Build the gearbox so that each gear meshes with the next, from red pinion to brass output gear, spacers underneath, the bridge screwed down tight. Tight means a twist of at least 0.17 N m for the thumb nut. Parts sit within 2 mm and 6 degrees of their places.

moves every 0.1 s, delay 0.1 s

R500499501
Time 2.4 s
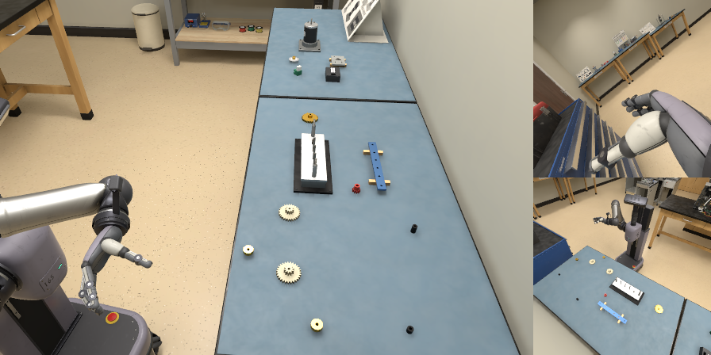C542 R442646341573513433431514428081t513490603i518589604m503590605r489590602e363633351

Rm500499500
Ri498500500m500484499r500491501
Ri496500500m500463488r500464495
Ri496500500m501453468r502447473
Ri497500500m502466463r502458456
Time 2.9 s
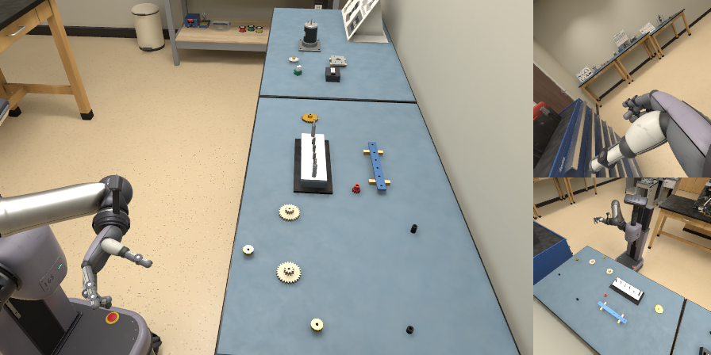C542 R442646341573513433431514428077t513490603i516589604m503570603r489575603e363633351

Rr502482464
Rr501497482
Rm500499494r500499494
Rm500500496r500500496
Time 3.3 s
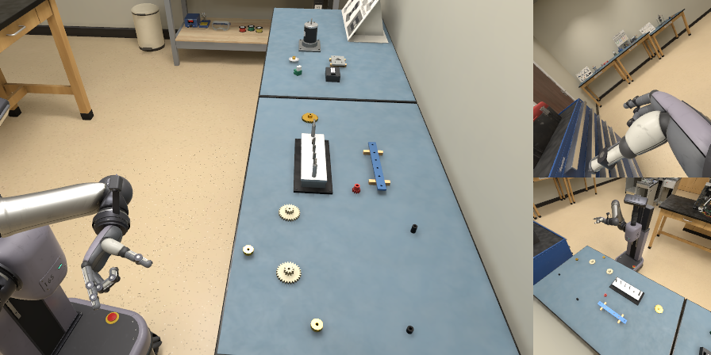C542 R442646341573513433431514428061t513489603i513589604m505537566r492534559e363633351

R500498500
R500494500e500495500
R500488501r500500499e500488500
R499482501e500481500
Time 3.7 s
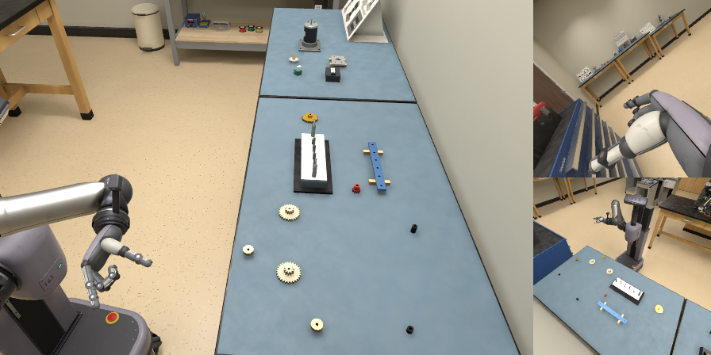C542 R442645340573513433431514429061t513489603i513589604m505537563r491534556e363632351

R499476501e500476500
R500470501e499474500
R500467501e499473501
R500469501e499473501
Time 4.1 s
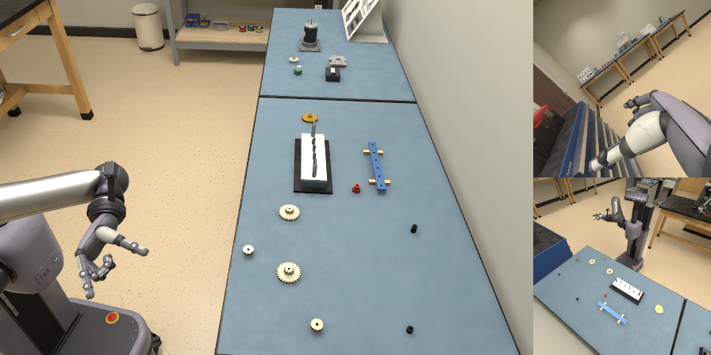C542 R441638340573513433431514429061t513489603i513589604m505537563r491534556e363625351

R500471501e500473500
R500473501e500473500
R500473501e500473500
R500474501e500473500
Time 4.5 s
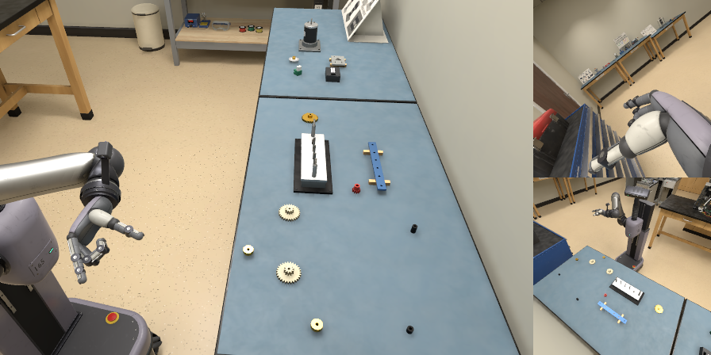C542 R442627341573513433431514429061t513489603i513589604m505537563r491534556e363616351

R500473500e500473500
R500472500e500473500
R500472501e500473500
R499472501e500473500
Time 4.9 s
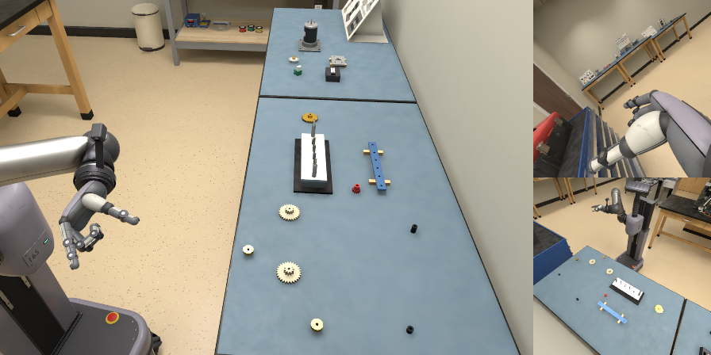C542 R442617340573513433431514429061t513489603i513589604m505537563r491534556e363607351

R499473501e500473500
R500473501e500473500
R500473501e500473500
R500474501e500473500
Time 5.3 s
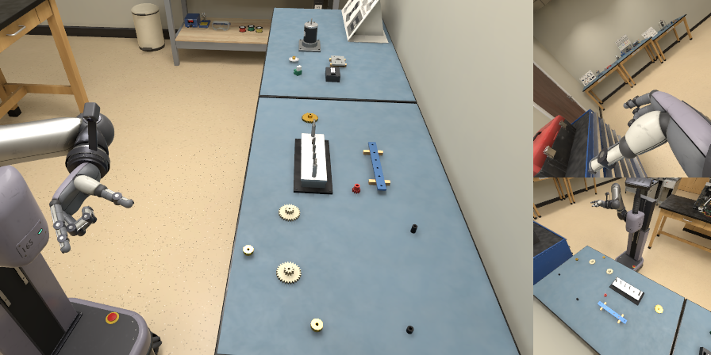C542 R441608341573513433431514429061t513489603i513589604m505537563r491534556e363598351

R500473501e500473500
R500473501e500473500
R500475501e500473499
R500479501e501474499
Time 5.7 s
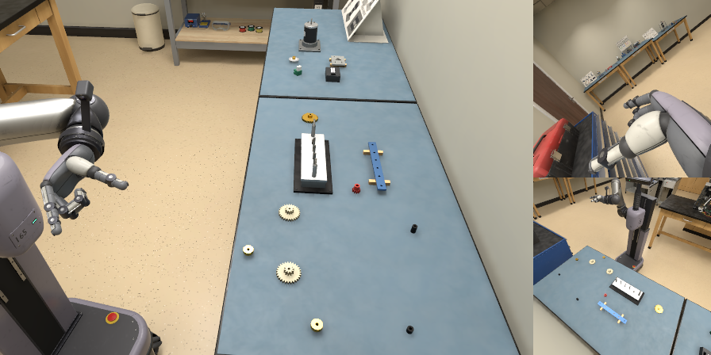C542 R442599341573513433431514428061t513489603i513589604m505537563r491534556e363589351

R500486501e501481499
hold
hold
hold
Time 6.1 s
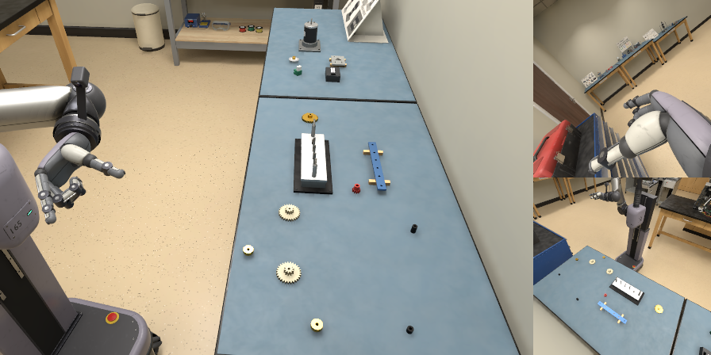C542 R442595341573513433432514428061t513489603i513589604m505537563r491534556e363582351

hold
B502502501
B507508502
B513516504
B519523506
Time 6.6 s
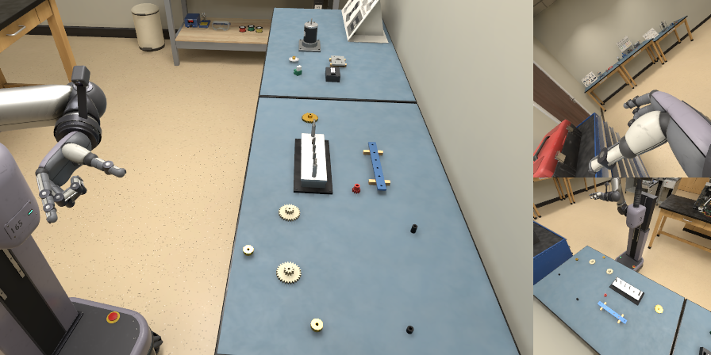C542 R442595341573513433432514428061t513489603i513589604m505537563r491534556e365582352

B524529508
R502500501 B529535509
B534540511
B538545512
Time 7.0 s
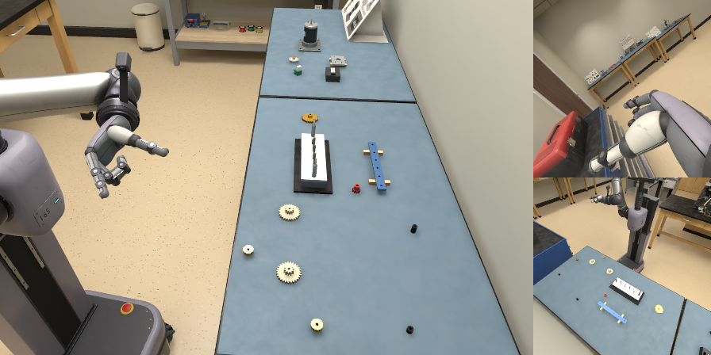C542 R457595354575513435433514427061t513489603i513589604m505537563r491534556e379582362

B540549513
B542551513
B543552514
B544553514
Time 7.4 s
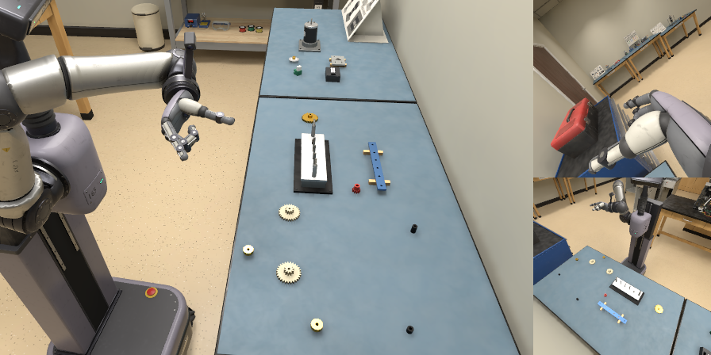C542 R481595376577513437436514424061t513489603i513589604m505537563r491534556e402582381

B543552514
B542550514
B539548513
B536544511
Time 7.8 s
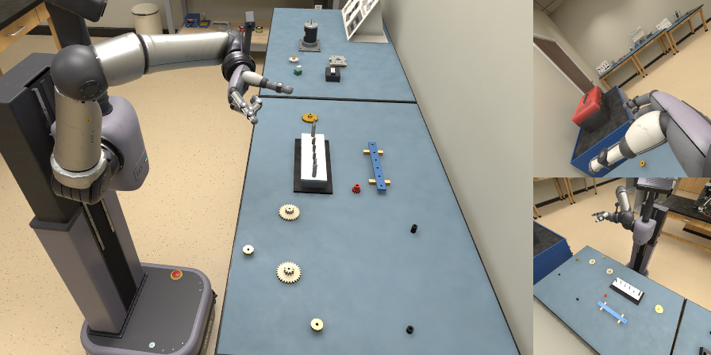C542 R503595397579513440439514422061t513489603i513589604m505537563r491534556e426582402

B533539510
B529534509
B523528508
B517521506
